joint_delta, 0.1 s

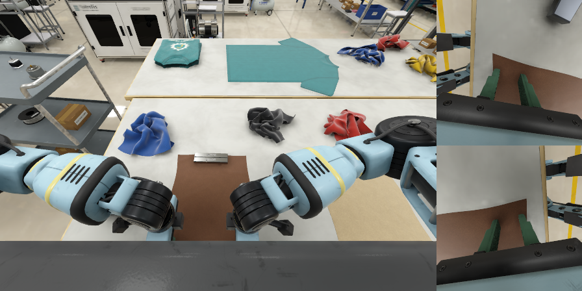R joints 98 23 -109 130 65 -80 23, 267 -64 833, 0 0 -100, -100 2 0, 36. L joints 95 37 -108 137 61 -81 14, 269 130 834, 0 0 -100, 100 -1 0, 36. Torso joints 452. Base. Head 0 52. Camera 161 0 1360, 62 0 -79, 0 -100 0

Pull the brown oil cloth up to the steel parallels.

R499500499499498501499500 L497499498497496502499500 B500500500 E500500
